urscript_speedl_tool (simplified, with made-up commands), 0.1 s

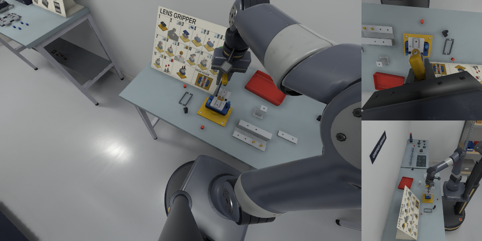R 158 398 359, 0 100 0, -99 0 16, 17. Base. Head 30 64. Camera 611, 0 90 44, 100 0 0

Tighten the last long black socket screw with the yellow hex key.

speedl(in_tool([0.001, 0.000, 0.011, -0.04, 0.01, 0.58]), a=5)
rq_move(255)
set_base([0.000, 0.000, 0.00])
set_head([0.00, 0.00])
